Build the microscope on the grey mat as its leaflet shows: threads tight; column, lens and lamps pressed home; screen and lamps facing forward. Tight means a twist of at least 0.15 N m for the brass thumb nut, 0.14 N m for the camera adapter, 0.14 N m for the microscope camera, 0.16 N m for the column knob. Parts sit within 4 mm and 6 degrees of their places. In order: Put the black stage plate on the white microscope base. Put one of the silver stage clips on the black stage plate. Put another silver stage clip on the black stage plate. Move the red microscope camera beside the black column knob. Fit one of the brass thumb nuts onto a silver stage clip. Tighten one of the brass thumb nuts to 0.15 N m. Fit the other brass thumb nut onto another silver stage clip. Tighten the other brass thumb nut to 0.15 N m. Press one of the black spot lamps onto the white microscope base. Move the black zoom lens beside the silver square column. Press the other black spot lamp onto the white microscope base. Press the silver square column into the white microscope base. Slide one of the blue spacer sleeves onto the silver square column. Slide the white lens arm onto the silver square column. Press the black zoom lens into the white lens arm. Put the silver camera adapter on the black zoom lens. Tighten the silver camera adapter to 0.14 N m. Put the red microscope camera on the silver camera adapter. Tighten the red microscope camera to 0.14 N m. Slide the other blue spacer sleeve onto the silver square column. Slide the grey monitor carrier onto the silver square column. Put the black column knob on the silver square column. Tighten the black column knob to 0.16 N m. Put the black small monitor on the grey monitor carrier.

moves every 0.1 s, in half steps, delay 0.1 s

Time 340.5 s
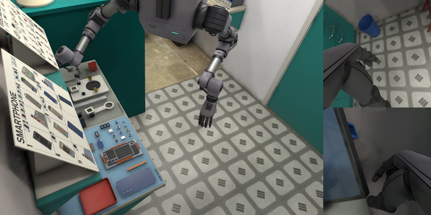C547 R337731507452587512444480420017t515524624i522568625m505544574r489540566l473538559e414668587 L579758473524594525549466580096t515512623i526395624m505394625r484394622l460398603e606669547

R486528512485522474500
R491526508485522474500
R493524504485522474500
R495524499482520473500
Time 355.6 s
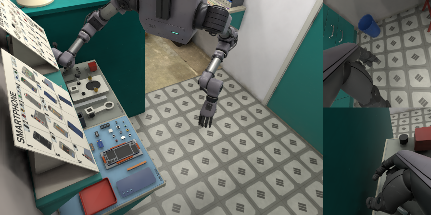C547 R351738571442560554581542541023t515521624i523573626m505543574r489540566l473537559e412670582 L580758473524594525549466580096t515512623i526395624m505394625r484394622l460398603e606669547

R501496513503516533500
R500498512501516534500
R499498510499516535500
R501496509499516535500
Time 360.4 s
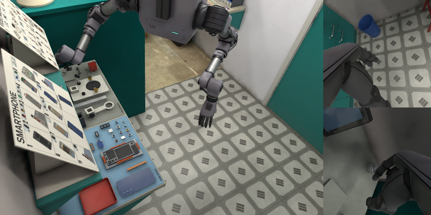C547 R340735535474584547411498454023t515521624i523573626m505543574r489540566l473537559e413664590 L580758473524594525549466580096t515512623i526395624m505394625r484394622l460398603e606669547

R490508483467520503500
R488506484467520503500
R489506485468518500500
R489506485468518500500
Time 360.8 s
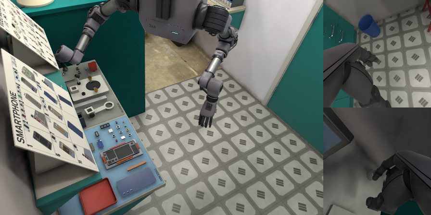C547 R337737531478593528406487469023t515521624i523573626m505543574r489540566l473537559e413665590 L580758473524594525549466580096t515512623i526395624m505394625r484394622l460398603e606669547

R489506485468520500500
R490508487468520500500
R489506488469520499500
R489504488468520497500
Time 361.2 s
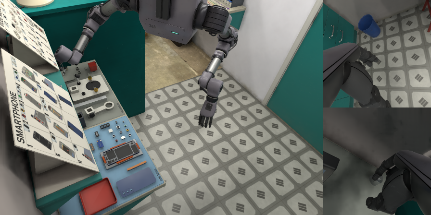C547 R335738527481598508402482488023t515521624i523573626m505543574r489540566l473537559e413666589 L580758473524594525549466580096t515512623i526395624m505394625r484394622l460398603e606669547

R489504488467522498500
R490506490468522497500
R491506492468520497500
R489504493468520497500
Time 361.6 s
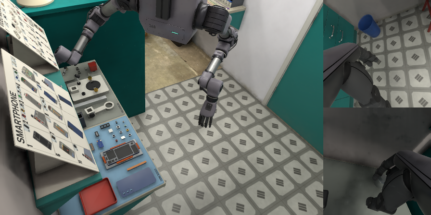C547 R333739524483598487402484508023t515521624i523573626m505543574r489540566l473537559e414667588 L580758473524594525549466580096t515512623i526395624m505394625r484394622l460398603e606669547

R489502493470520496500
R491502492470520496500
R491502492468520497500
R492502493467522496500
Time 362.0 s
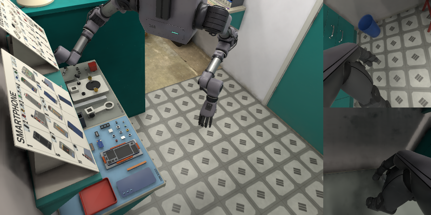C547 R331740521482593467404490526023t515521624i523573626m505543574r489540566l473537559e414667588 L579758473524594525549466580096t515512623i526395624m505394625r484394622l460398603e606669547

R492500493469520495500
R493498492469520495500
R493496492469520495500
R495496491470518496500
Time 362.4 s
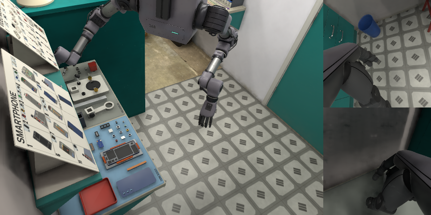C547 R329739519479583449409502542023t515521624i523573626m505543574r489540566l473537559e414668588 L579758473524594525549466580096t515512623i526395624m505394625r484394622l460398603e606669547

R498496492475514496500
R500496493482510497500
hold
hold
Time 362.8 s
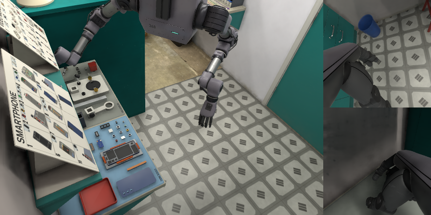C547 R328738517475574438414513550023t515521624i523573626m505543574r489540566l473537559e415668588 L579758473524594525549466580096t515512623i526395624m505394625r484394622l460398603e606669547

hold
B499503496
B498510484
B496521467
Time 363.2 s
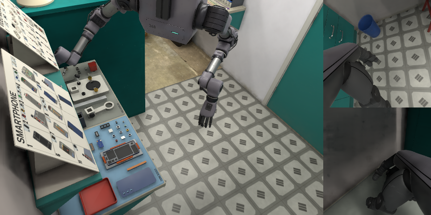C547 R328738519474574438414512550023t515521624i523573626m505543574r489540566l473537559e417668589 L579758472524594525549466580096t515512623i526395624m505394625r484394622l460398603e608669545

B494531451
B493537441
B492541435
B492541436
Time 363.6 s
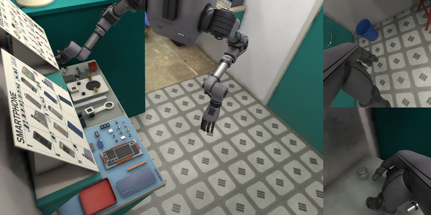C547 R344738544466575443423513563023t515521624i523573626m505543574r489540566l473537559e444668601 L585758459528594521561466571096t515512623i526395624m505394625r484394622l460398603e625669526

B493538439
B494531451
B496522464
R496498500 B498512481
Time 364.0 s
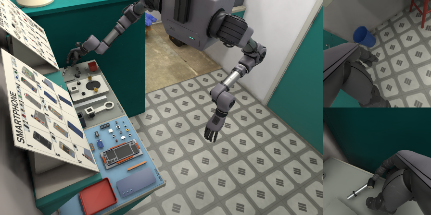C547 R365738569456575449435513575023t515521624i523573626m505543574r489540566l473537559e471668608 L588758445531594516572466560096t515512623i526395624m505394625r484394622l460398603e637669505

hold
hold
hold
hold
